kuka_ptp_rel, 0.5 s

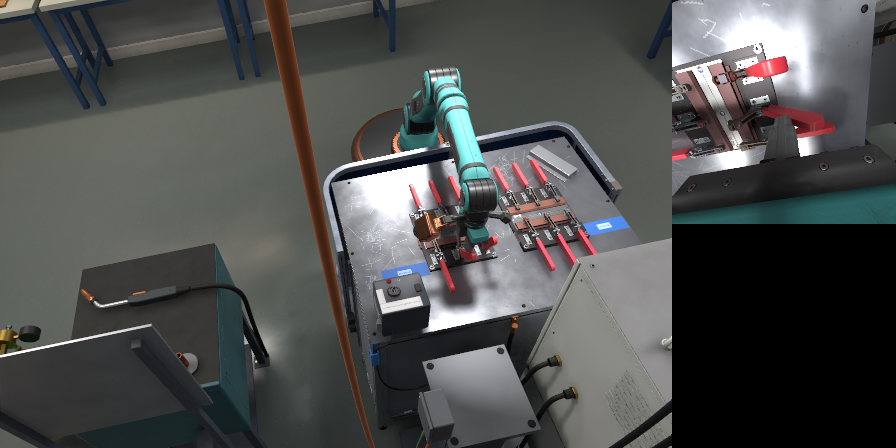R joints 24 36 53 0 91 82, 920 -378 117, 0 0 -100, 96 -26 0, 0. Base. Camera 1591 -1019 1340, -60 21 -77, 44 90 -9

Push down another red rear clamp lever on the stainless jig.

PTP_REL {A1 -0.25, A2 3.50, A3 -1.69, A4 0.01, A5 -1.90, A6 0.25}
